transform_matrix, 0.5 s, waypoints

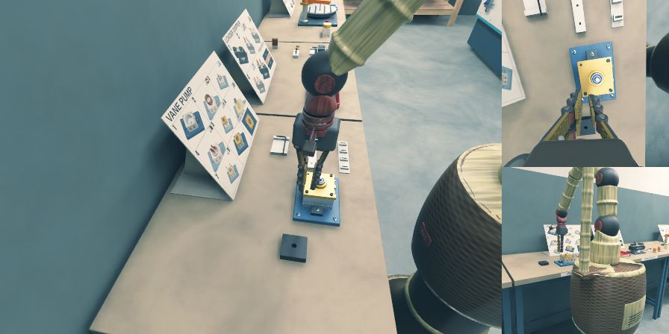R 519 -25 106, 1 -1 -100, -98 19 -1, 13. Camera 585 487 613, 11 -73 -67, -99 -11 -4
matrix: -0.186 -0.983 0.010 0.519 -0.983 0.186 -0.005 -0.025 0.003 -0.011 -1.000 0.106; gripper: 0.013

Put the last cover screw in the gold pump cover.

matrix: -0.092 -0.996 0.004 0.509 -0.996 0.092 0.000 -0.113 0.000 -0.004 -1.000 0.125
